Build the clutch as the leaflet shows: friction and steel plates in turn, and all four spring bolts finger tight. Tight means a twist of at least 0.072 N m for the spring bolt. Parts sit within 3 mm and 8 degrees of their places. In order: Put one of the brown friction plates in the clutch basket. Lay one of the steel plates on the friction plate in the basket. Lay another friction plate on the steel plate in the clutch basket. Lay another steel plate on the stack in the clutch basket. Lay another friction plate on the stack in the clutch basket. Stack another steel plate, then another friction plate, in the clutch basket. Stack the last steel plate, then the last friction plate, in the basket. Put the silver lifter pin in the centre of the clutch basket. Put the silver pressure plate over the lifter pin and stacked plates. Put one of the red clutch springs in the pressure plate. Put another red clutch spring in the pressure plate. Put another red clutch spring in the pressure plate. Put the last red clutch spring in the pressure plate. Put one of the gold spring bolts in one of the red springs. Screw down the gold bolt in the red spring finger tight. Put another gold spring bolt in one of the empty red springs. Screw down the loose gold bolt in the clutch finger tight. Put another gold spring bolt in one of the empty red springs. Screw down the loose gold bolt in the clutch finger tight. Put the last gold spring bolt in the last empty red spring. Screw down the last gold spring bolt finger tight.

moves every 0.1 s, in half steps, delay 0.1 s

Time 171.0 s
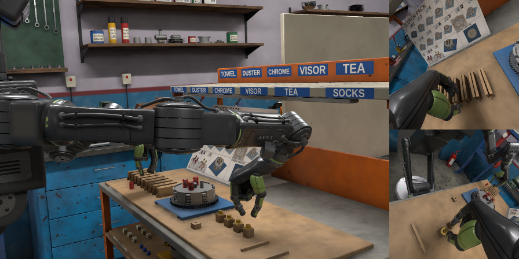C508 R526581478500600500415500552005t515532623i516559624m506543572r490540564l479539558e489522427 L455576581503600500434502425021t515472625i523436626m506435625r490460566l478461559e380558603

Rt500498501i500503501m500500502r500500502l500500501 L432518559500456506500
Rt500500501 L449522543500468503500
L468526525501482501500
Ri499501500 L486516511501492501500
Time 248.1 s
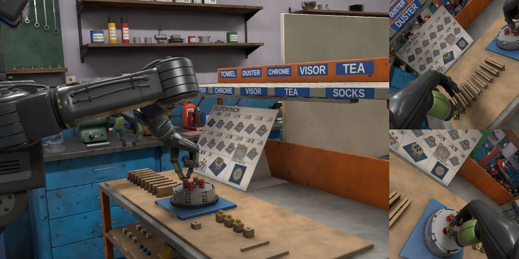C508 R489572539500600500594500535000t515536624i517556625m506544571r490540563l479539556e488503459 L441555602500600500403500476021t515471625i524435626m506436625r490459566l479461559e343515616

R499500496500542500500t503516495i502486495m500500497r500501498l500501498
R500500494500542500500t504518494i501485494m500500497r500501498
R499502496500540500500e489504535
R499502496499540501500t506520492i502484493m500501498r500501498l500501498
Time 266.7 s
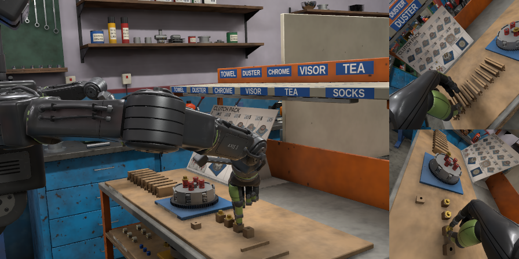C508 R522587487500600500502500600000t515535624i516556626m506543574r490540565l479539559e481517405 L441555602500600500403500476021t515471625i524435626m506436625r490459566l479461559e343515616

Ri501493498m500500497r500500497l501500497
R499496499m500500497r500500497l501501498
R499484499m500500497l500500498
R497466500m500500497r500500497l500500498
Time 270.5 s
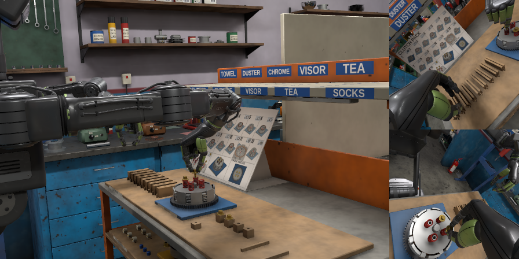C508 R496569543500600500407500536000t515536624i516556626m507545565r490542558l478541552e484515474 L441555602500600500403500476021t515471625i524435626m506436625r490459566l479461559e343515616

hold
hold
hold
R499506499t502512497i502488496
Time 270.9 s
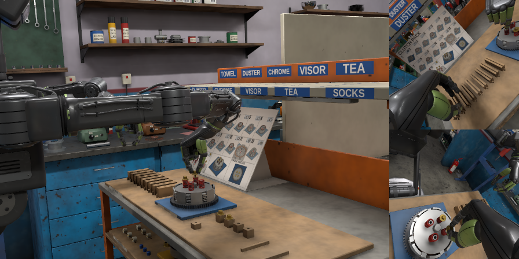C508 R496569543500600500407500536000t515536624i516556626m507545565r490542558l478541552e484516473 L441555602500600500403500476021t515471625i524435626m506436625r490459566l479461559e343515616

R500512500500504500500t502517495i503483493m500500499
R501510499500530500500t502517494r500501499e513500471
R500502497500560500500t502518494i502483493m500500498l500501499e524488430
R500500494500584500500i502485493
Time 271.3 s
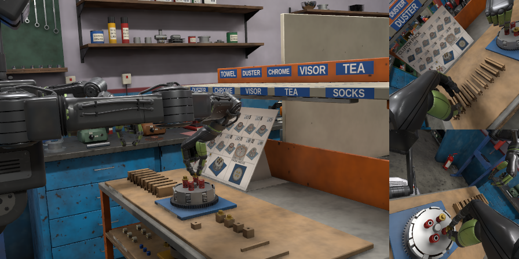C508 R497571544500600500414500551000t515535624i517555625m507545564r490543557l478541552e485516471 L441555602500600500403500476021t515471625i524435626m506436625r490459566l479461559e343514616

R502500496500596500500t503518494i503485494r500500499e521470409
R502500496500594500500
R500500497501588499500e501444449
R499502496503578500500
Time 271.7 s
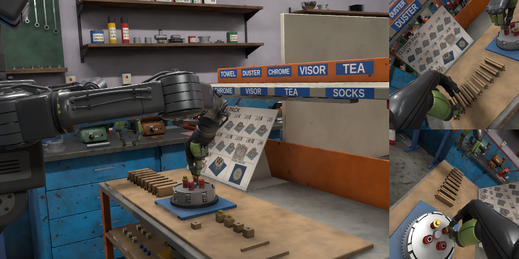C508 R497571544500600499466501594000t513536624i518555625m507545563r490543556l478542551e490509452 L441555602500600500403500476021t515471625i524435626m506436625r490459566l479461559e343514616

R499500496503566500500e486426497
R499502499500558500500t506518493i501484493
R499502499500554500500e462404547
R497502497500548500500
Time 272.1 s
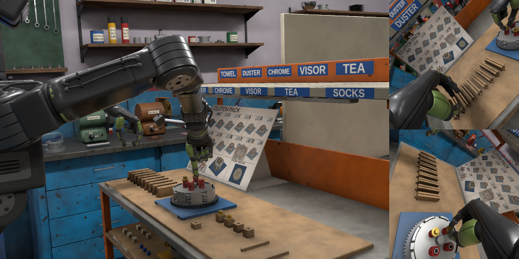C508 R497571544500600500514500599000t513536624i518554625m507545563r490543556l478542551e487493450 L441555602500600500403500476021t515471625i524435626m506436625r490459566l479461559e343514616

R499500496499544499500
R499500496497540500500t507518494i501485494e449440560
R499500496499540501500e474476533
R499500496500542500500e500504508
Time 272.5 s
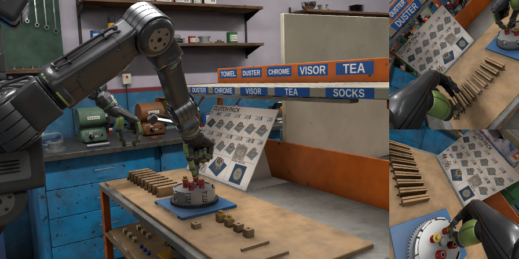C508 R497571543499600500549500587000t514536624i516555625m507545563r490543556l478542551e475474464 L441555602500600500403500476021t515471625i524435626m506436625r490459566l479461559e343515616

R499502496500560500500e518530499
R500502497500584500500e530552505
R499500499499598499500e531570523
R499500499499602499500e526582539
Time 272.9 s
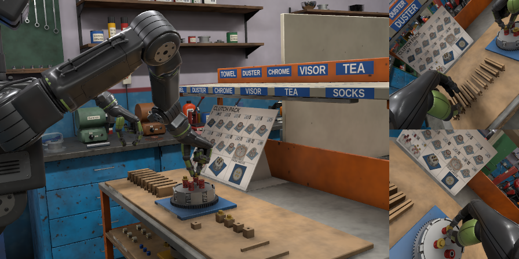C508 R497571543499600500584500555000t516536624i516556625m507545563r490543556l478542551e478479463 L441554602500600500403500476021t515471625i524435626m506436625r490459566l479461559e343515616

R497500497500604500500e517590550
R499500496500604500500
R499500496499602501500
R497500497499604501500
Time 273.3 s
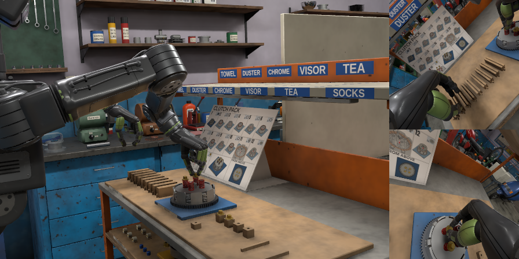C508 R497571543500600501596500471000t516536624i516555625m507545563r490543556l478542551e479497478 L441555602500600500403500476021t515471625i524435626m506436625r490459566l479461559e343515616

R497500497499602501500e473560570
R497500497500602500500e477588560
R497500497499602501500
R497502494498600504500e450538567
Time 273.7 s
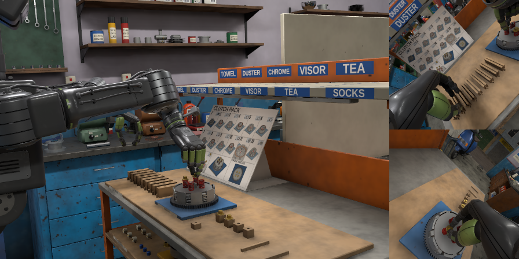C508 R497571543501600501556500417000t516536624i516556626m507545563r490543556l478542551e476508488 L441554602500600500403500476021t515471625i524435626m506436625r490459566l479461559e343514616

R496502496500568503500
R497500497500528500500
hold
hold
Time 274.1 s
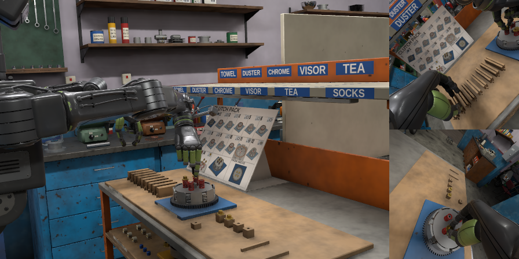C508 R497571543501600500519500402000t516536624i516556626m507545563r490543556l478542551e469513497 L441555602500600500403500476021t515471625i524435626m506436625r490459566l479461559e343514616

R497498494500494503500t502515495i502486495
R497498494500482503500t501506498i501494498
R500498494501446501500t500499500i500501500e532500467
R500498494500412500500t500497500i500503500
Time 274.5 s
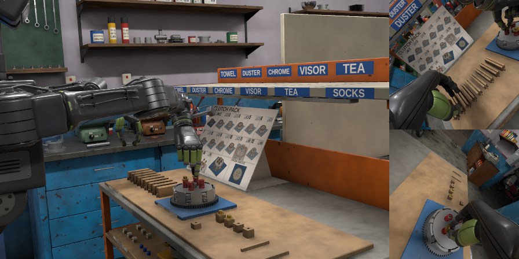C508 R497571543500600500531500405000t516536625i516556626m507545563r490543556l478542551e470512495 L441555602500600500403500476021t515471625i524435626m506436625r490459566l479461559e343514616

R500498494500398500500t500496500i500504500e547496433
R502496496500394500500t499495500i499506500m500499504r500499502l500499503
R500496497500394500500t498496500r500498506
R499496499500394500500t499499500m500499508r500499505l501498506e534472420
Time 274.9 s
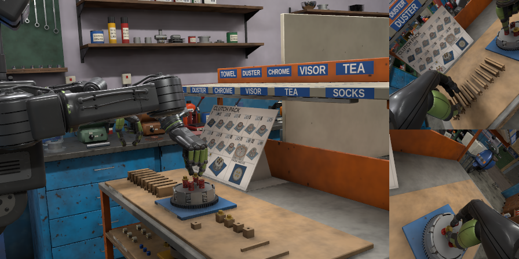C508 R497571543500600500593500464009t516530625i515563626m507544566r490541559l478541553e482509476 L441555602500600500403500476021t515471625i524435626m506436625r490459566l479461559e343515616

R499498499500394500500l500499503
R499498499501394501500m499501504r500500502l500500503
R499498499501392501500i500499500m499500502r500500502l500500502e523498409
R499498499501396501500m500500502
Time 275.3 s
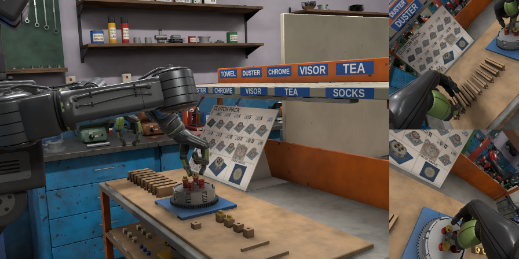C508 R497571543500600500594500535009t515530625i515564626m506544572r490541562l478540557e487507462 L441555602500600500403500476021t515471625i524435626m506436625r490459566l479461559e343515616

R499498499500406500500m500500502r500500502e510504432
R499498499501414501500m500500502l501500501
R501498499501420501500r500500502
R501498499501426501500r500499501
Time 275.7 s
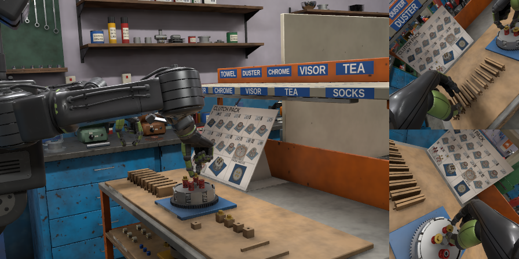C508 R496571543500600499542501591008t515530625i515563626m506543574r490541565l479540559e490508445 L441555602500600500403500476021t515471625i524435626m506436625r490459566l479461559e343514616

R501498499501430501500r500499501l500499501
R500498500501432501500
R500498500501430501500e502550514
R499498499500428500500e498572527
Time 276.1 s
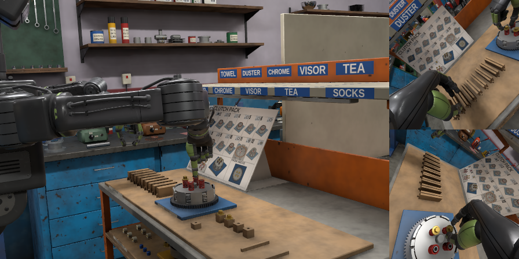C508 R497571544500600500490500600008t515530625i515563626m506543574r490540566l479539560e491515445 L441555602500600500403500476021t515471625i524435626m506436625r490459566l479461559e343515616

R497498497500422500500e493574545
R499500496500410500500
R499500496500402500500
R497498497500398500500
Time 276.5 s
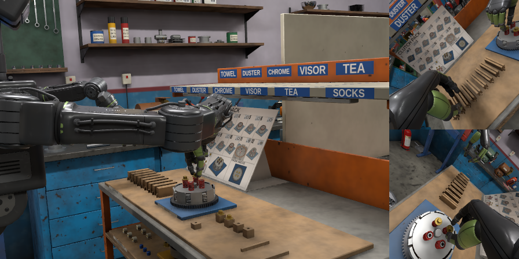C508 R497571543500600500431500573008t515530625i515563626m506543574r490540566l479539560e488526459 L441555602500600500403500476021t515471625i524435626m506436625r490459566l479461559e343515616

R496500498501406499500e466482615
R496498498501444499500
R499496496499482499500
hold
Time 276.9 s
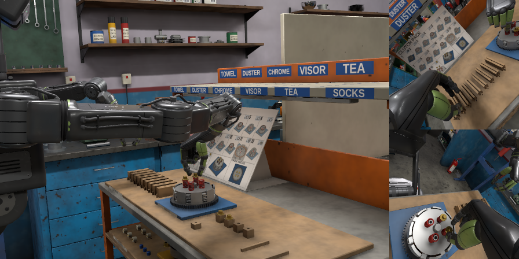C508 R496571544499600501407499536008t515530625i515563626m506543574r490540566l479539560e484524473 L441555603500600500403500476021t515471625i524435626m506436625r490459566l479461559e343515616

hold
hold
hold
R500498500
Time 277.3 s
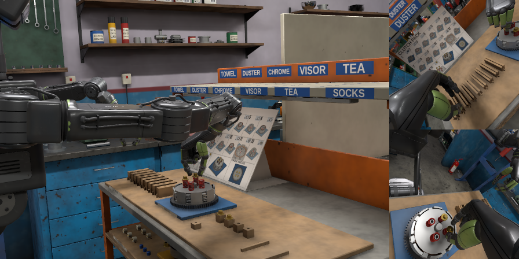C508 R496571543500600500407500536008t515530625i515563626m506543574r490540566l479539560e483523474 L441555602500600500403500476021t515471625i524435626m506436625r490459566l479461559e343515616

hold
hold
Rt499502500i500498500
Rt500506500i501493500
